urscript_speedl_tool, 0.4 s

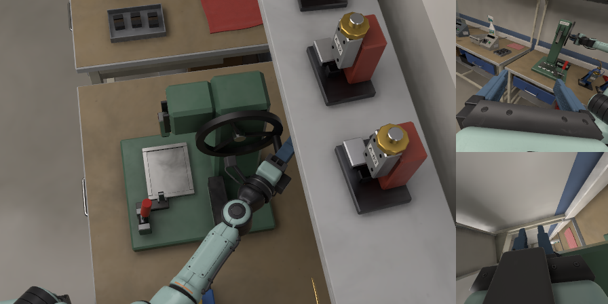R 189 1247 597, 58 6 82, -8 100 -1, 25. L -676 1254 498, 82 20 53, 55 -2 -84, 94. Camera 2413, 3 91 42, 100 -3 0

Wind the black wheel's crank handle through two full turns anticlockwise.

speedl(in_tool([-0.068, -0.167, -0.070, 0.01, 0.00, 0.00]), a=5) # right
rq_move(193) # right
speedl(in_tool([0.000, 0.000, 0.000, 0.00, 0.00, 0.00]), a=5) # left
rq_move(0) # left
